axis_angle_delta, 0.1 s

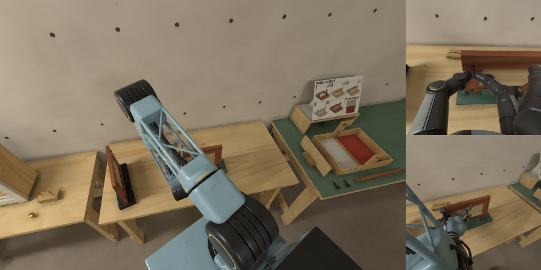R 605 -111 217, 79 -40 -47, -45 -89 0, 4, tips 0 -15 176, 30 118 162, 0 12 178, -30 106 172. Camera 4 157 1178, 54 -39 -74, -59 -81 0

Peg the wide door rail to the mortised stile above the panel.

position: 0.3 -0.2 0.1; gripper: 0.0; thumb: 0.0 0.3 -0.2; index: 0.0 0.0 0.0; middle: 0.0 -0.6 -0.3; ring: 0.0 0.3 -0.2
